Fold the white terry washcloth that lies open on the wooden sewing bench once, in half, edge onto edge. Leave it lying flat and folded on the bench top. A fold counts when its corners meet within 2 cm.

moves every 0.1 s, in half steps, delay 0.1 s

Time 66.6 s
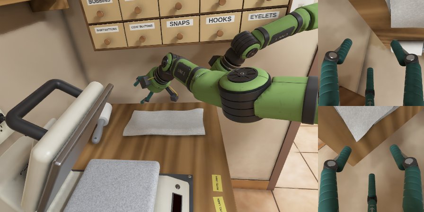C534 R536601411458586531410457498077e627538405 L474600421445567550486552416078e536554329

R511488478495496494500 L510484466495500494500
R512486472495496494500 L513482458494500492500
R516484467494494492500 L516480453492500491500
R519484464494494492505 L519480449491498489505
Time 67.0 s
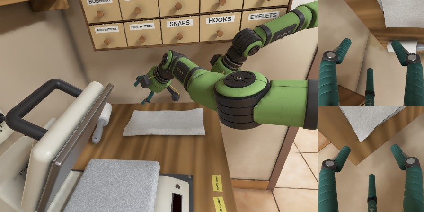C534 R537599408460587528409459497079e628536405 L476597415447570548488550414079e531553323

R522482463492494491500 L523480444491498489500
R524480461492494491507 L523478438491498489507
R527480460493494489500 L524478434491498489500
R527480458493494489500 L525478430489498488503
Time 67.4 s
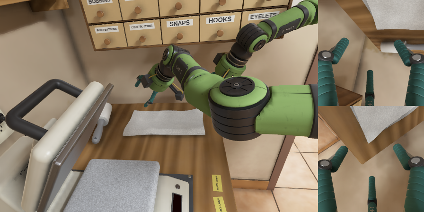C534 R541597402463590523407463495086e629533406 L479594406450575544492546412086e527551314

R529480459493494489500 L526480428489498488500e478478441
R529480459493492489505 L526480426488498486500
R531482459493492489500 L527482425488498486500
R534482458491492489503 L529486423488498486505
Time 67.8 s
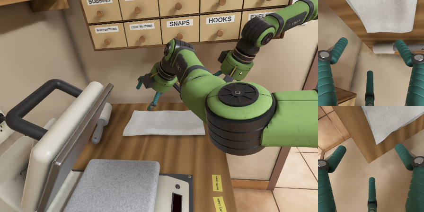C534 R545594395467593518406468493091e630531406 L483591395455580539496542409089e524548305

R535482460491494489500 L529488423489498486500
R535480460491494489500 L529490423489498486500
R535480460493494489500 L529492425489498486500
R534482462493494489504 L528492427489498488505
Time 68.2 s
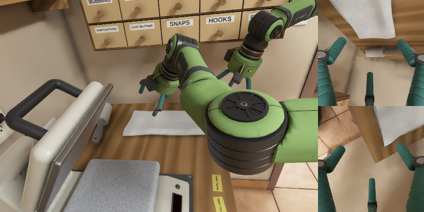C534 R550591389472595513404473491095e631529407 L488589384460585534499537407094e522547295

R534484464493494489500 L528494429489498488500
R533486468493494489500 L527496433491500489500
R530486469494494492500 L525498437491500489500
R530488471494494492503 L522498442493500489503
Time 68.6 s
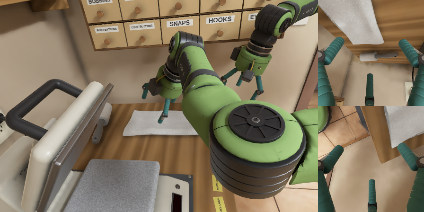C534 R555588384476597509403477489098e632527408 L492588373465589530501532405099e521546287

R526490475496494493500 L520498448492498491500
R523492478496496493500 L518498453494498492500
R517494486 L514500469
hold
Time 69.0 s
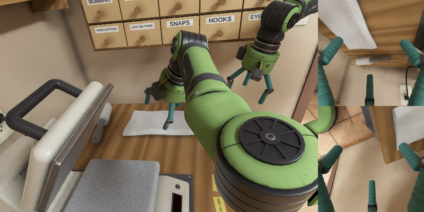C534 R559587381480598506403480487102e633526408 L495588366468591527503529404102e521545282

hold
L501502498498500499500
R500500500
hold
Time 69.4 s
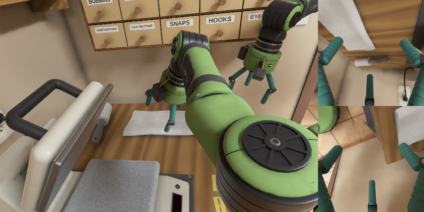C534 R560587380480598506403481487102e633526409 L495588365469591526504528404102e522545281

hold
hold
hold
hold
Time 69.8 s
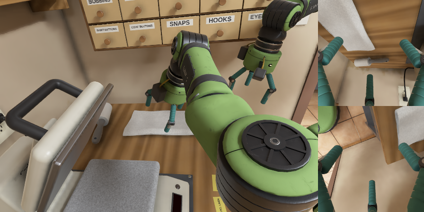C534 R560587380480598506403481487102e633526409 L495588365469591526504528404102e521545281

hold
hold
hold
hold
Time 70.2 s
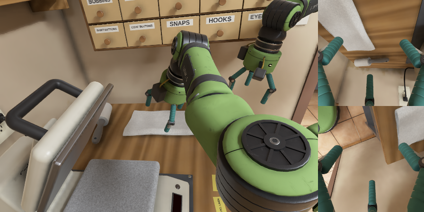C534 R560587380480598506403481487102e633526409 L495588365469591526504528404102e522545281

hold
hold
hold
hold
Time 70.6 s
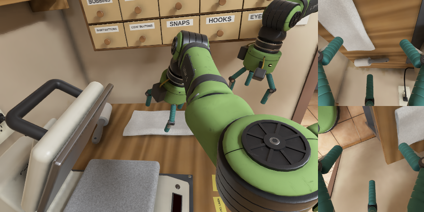C534 R560587380480598506403481487102e633526408 L495588365469591526504528404102e522545281

done
